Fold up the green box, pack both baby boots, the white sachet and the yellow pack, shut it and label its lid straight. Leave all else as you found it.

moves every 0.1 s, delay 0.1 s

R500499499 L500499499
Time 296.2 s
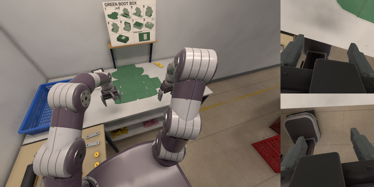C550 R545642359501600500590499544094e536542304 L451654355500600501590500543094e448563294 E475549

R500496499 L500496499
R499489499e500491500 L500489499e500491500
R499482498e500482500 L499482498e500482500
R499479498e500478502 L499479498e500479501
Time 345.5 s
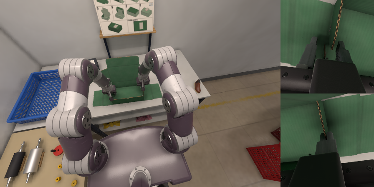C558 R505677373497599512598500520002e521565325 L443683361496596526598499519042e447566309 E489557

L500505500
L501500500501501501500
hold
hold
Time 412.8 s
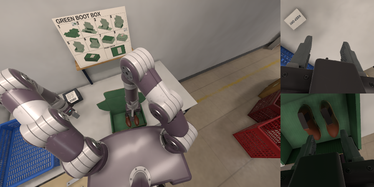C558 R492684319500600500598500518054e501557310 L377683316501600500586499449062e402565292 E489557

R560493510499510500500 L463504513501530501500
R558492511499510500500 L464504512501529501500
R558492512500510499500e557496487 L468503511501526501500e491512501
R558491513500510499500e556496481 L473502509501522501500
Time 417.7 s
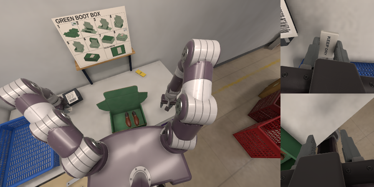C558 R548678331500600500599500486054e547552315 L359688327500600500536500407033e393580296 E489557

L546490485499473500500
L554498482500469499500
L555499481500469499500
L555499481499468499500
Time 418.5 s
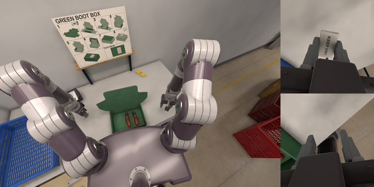C558 R548678331500600500599500486054e546552315 L400683314499600501594501467033e412560296 E489557

L554499482499469499500
L551499485499472499500
L548499487499475500500
L550498493500480500500
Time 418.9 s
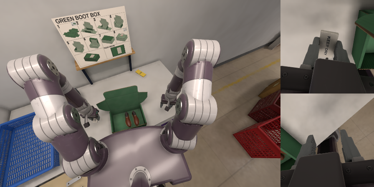C558 R548678331500600500599500486054e546552315 L423684308500600500600500509033e424557300 E489557

L556498500500485499500
L560498505500491498500
L560497510500496498500
L552497512
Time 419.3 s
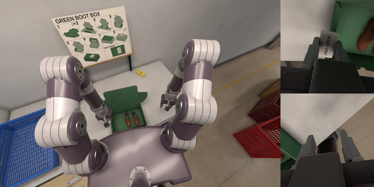C558 R548678331500600500599500486054e546552315 L446684308499600500596501528033e444557301 E489557

L539498511
L524497508
L510497503
hold
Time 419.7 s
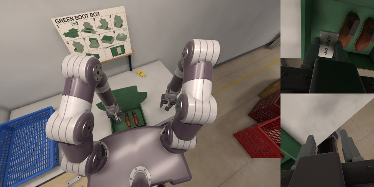C558 R548678331500600500599500486054e546552314 L460684311500600500596500528033e458557302 E489557

hold
hold
hold
hold
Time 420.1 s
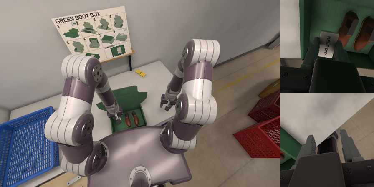C558 R548678331500600500599500486054e546552315 L460684312500600500596500528033e458557302 E489557

L499500499
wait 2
L499500499
hold
L500501499
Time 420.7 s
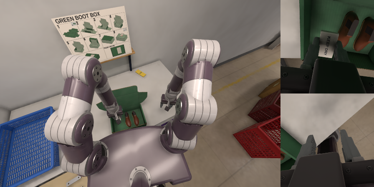C558 R548678331500600500599500486054e546552315 L460684312500600500596500528033e458557302 E489557

L500512499
L499525499
L499536499
L499541499
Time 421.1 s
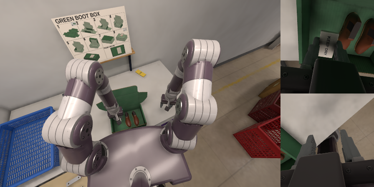C558 R548678331500600500599500486054e546552315 L460690312500600500596500528033e458563303 E489557

L499538499501499500500
L500531500
L500522500
L500514499
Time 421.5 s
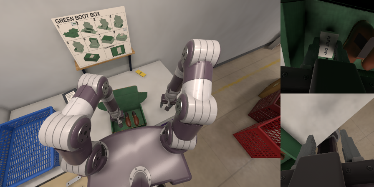C558 R548678331500600500599500486054e546552315 L460706312500600500596500529033e458580303 E489557

L500506499
hold
hold
hold
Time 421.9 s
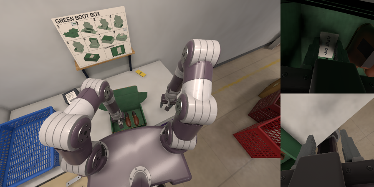C558 R548678331500600500599500486054e546552315 L460710312500600500596500529033e458584302 E489557

R506501511501497500518 L499500499500500500514
R513504525502493500500 L499499499500500500508
R521507541503488501500 L500499500
R526508551504485501500 L500497500
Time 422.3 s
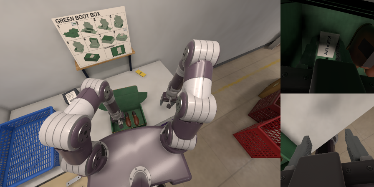C558 R552679338499600501600501493072e548554317 L460710312500600500596500529041e458584302 E489557

R529509556504484500500 L500488499
R529509557505483500500 L500476499
R530509557505483500500 L500462499
R530509558505483500500 L498453498
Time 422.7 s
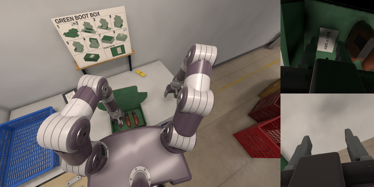C558 R564683362497600506598502517072e556563325 L460703312500600500596500529041e458578302 E489557

R528509556505484500500 L491454497499499500500
R526508552505485500500 L480460495499497500500
R521506542505488500500 L464472491499493500500
R514504529504492500500 L452485488500491500500
